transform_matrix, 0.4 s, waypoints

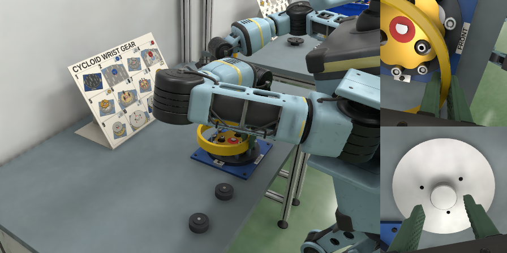R 549 -164 61, -1 0 -100, 24 -97 0, 54. L 319 68 94, 0 1 -100, -100 0 0, 10. Base. Camera 12 855 688, 46 -70 -54, -84 -54 0
right matrix: 0.971 0.238 -0.006 0.549 0.238 -0.971 0.000 -0.164 -0.006 -0.001 -1.000 0.061; gripper: 0.054
left matrix: 0.002 -1.000 -0.004 0.319 -1.000 -0.002 0.005 0.068 -0.005 0.004 -1.000 0.094; gripper: 0.010
base: 0.000 0.000 0.000

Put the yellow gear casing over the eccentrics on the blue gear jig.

right matrix: 0.973 0.229 -0.005 0.549 0.229 -0.973 0.001 -0.164 -0.004 -0.002 -1.000 0.061
left matrix: 0.009 -1.000 0.001 0.309 -1.000 -0.009 -0.003 0.021 0.003 -0.001 -1.000 0.087; gripper: 0.000
base: -0.001 0.000 0.000
